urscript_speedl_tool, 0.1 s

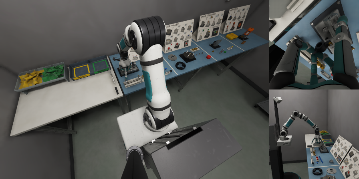R -84 670 608, 2 100 4, 92 -3 39, 8, tips 0 -12 133, 95 -31 143, 6 10 133, -7 10 133, -93 -30 143. Base. Camera 783, 0 87 50, 100 0 0

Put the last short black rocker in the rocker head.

speedl(in_tool([0.176, -0.025, 0.039, -0.08, 0.04, 0.00]), a=5)
rq_move(255)
set_thumb([0.000, 0.000, 0.000])
set_index([0.000, 0.000, 0.000])
set_middle([0.000, 0.000, 0.000])
set_ring([0.000, 0.000, 0.000])
set_little([0.017, 0.006, 0.008])
set_base([0.000, 0.000, 0.00])
